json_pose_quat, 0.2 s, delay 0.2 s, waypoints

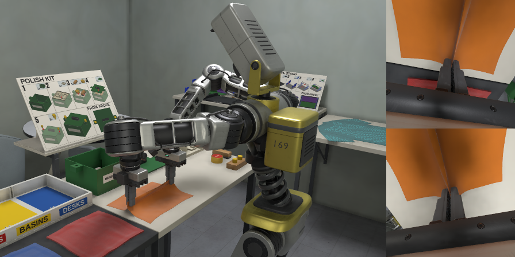R 354 68 38, 0 0 -100, 100 0 0, 4. L 349 286 38, 0 0 -100, -100 0 0, 2. Base. Camera -426 1092 610, 54 -80 -27, -82 -57 4
{"right": {"position": [0.354, 0.068, 0.038], "rotation": [0.001, -0.705, -0.709, 0.002], "gripper": 0.004}, "left": {"position": [0.349, 0.286, 0.038], "rotation": [0.003, 0.706, -0.708, 0.000], "gripper": 0.002}, "base": [0.000, 0.000, 0.000]}

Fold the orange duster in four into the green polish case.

{"right": {"position": [0.365, 0.070, 0.068], "rotation": [0.000, -0.703, -0.712, 0.000], "gripper": 0.006}, "left": {"position": [0.360, 0.288, 0.068], "rotation": [0.002, 0.705, -0.709, 0.000], "gripper": 0.000}}
